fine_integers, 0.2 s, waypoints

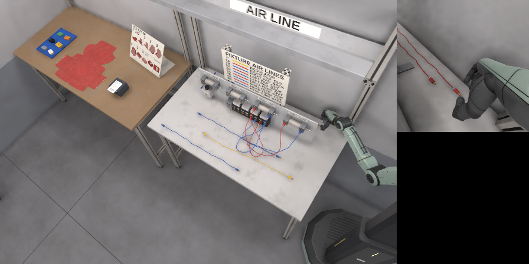R 542 448 78, -8 33 -94, 98 20 -1, 28, tips 22 23 129, 22 89 131, 8 53 89, -13 48 79. Base. Camera -670 526 1925, 40 32 -86, 41 -90 -15
54160,44761,7840,-18037,-22091,-3046,2839,2192,2344,12894,2208,8935,13083,787,5252,8944,-1330,4816,7929,0,0,0

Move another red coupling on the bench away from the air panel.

54643,45688,4901,-18081,-22098,-3165,2858,2210,2389,12888,2211,8940,13079,789,5244,8899,-1333,4814,7939,23,0,-5
